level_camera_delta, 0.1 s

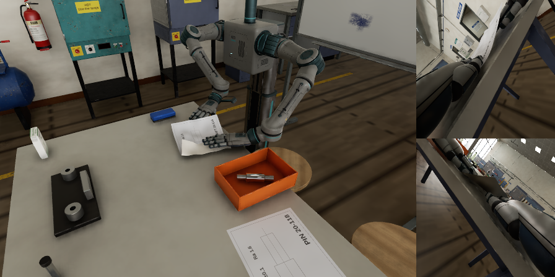R -20 658 995, -22 91 -34, -44 -41 -80, 26, tips 55 104 75, 27 140 93, 4 150 97, -18 142 92, -39 120 81. L 59 662 804, -40 92 -3, 90 39 -18, 25, tips 48 -105 74, 27 -140 92, 5 -151 96, -18 -143 91, -40 -120 81. Camera 1492, -1 59 81, 100 2 0

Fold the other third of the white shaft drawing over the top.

R493500493500500500501t500500500m500500500r500499500l500500500 L501504499500500499499t501501501i501502503m500501500r500500500l500501500
